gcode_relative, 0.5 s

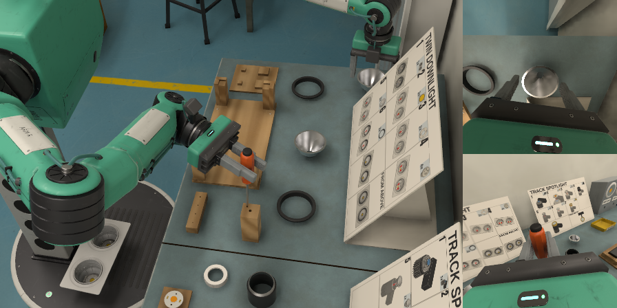R 591 -252 1025, 90 -40 -20, -40 -92 3, 24. L 806 250 853, 0 0 -100, 98 -17 0, 87. Base. Camera 738 -957 1868, -18 65 -74, 98 19 -6

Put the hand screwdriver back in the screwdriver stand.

T1 G91 G1 X-0.3 Y-1.0 Z1.4 A-0.8 B-2.3 C-0.1 S0.0
T2 G91 G1 X0.1 Y0.4 Z-0.2
